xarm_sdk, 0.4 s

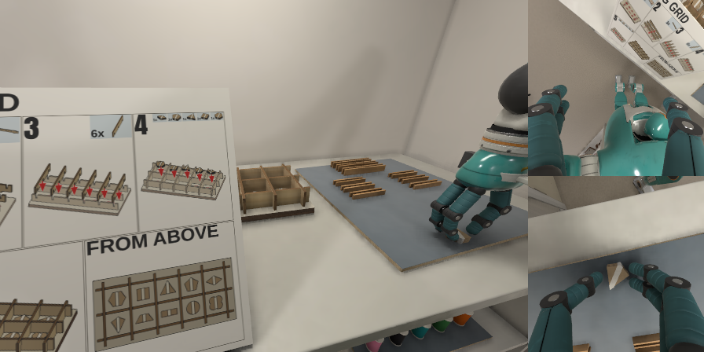R 99 -513 33, 0 0 -100, 66 75 0, 35, tips 0 -27 146, 12 26 147, -12 26 147. L 338 154 454, 0 0 -100, 0 -100 0, 126, tips 0 75 145, 12 -74 147, -12 -74 147. Base. Head -46 25. Camera 171 -66 264, 63 -65 -42, -72 -70 0
right.set_servo_cartesian([99.3, -512.9, 32.8, 179.9, 0.2, 139.0])
right.set_gripper_position(238)
right.move_thumb(0.0, -26.7, 145.8)
right.move_index(11.5, 25.6, 146.9)
right.move_middle(-11.5, 25.7, 146.6)
left.set_servo_cartesian([338.4, 153.7, 454.2, -179.9, 0.0, 0.0])
left.set_gripper_position(850)
left.move_thumb(0.0, 75.1, 145.4)
left.move_index(11.5, -74.1, 146.5)
left.move_middle(-11.5, -74.1, 146.5)
base.move(0.0, 0.0, 0.0)
head.move(-45.8, 25.1)

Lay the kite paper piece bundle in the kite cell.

right.set_servo_cartesian([99.3, -513.0, 25.4, 180.0, 0.2, 139.0])
right.move_thumb(0.0, -26.8, 145.8)
right.move_index(11.5, 25.7, 146.9)
right.move_middle(-11.5, 25.5, 146.5)
left.set_servo_cartesian([338.3, 154.0, 454.2, -179.9, 0.0, 0.0])
head.move(-45.7, 25.0)
